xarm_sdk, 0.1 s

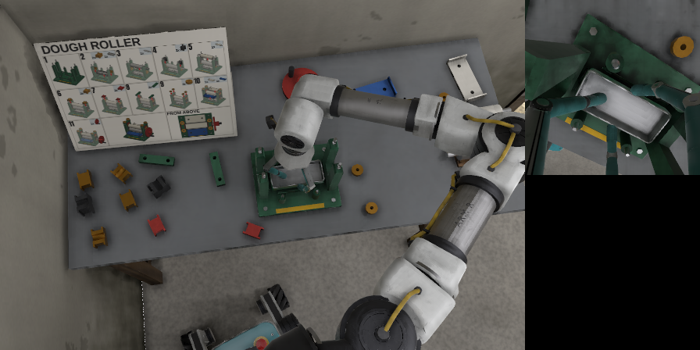R 411 -301 51, 0 0 -100, -33 -94 0, 45, tips 0 -16 199, 32 16 200, -32 17 200. Base. Camera 108 -70 1179, 28 -14 -95, -46 -89 0
arm.set_servo_cartesian([410.8, -301.4, 50.9, 179.9, -0.1, -19.2])
arm.set_gripper_position(221)
arm.move_thumb(0.0, -15.6, 199.4)
arm.move_index(31.7, 16.5, 200.0)
arm.move_middle(-31.6, 17.4, 199.9)
base.move(0.0, 0.0, 0.0)

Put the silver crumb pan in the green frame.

arm.set_servo_cartesian([410.4, -300.6, 47.7, 179.9, 0.0, -19.7])
arm.set_gripper_position(146)
arm.move_index(9.3, 13.3, 195.3)
arm.move_middle(-10.6, 14.8, 195.4)
base.move(0.0, 0.2, 0.0)
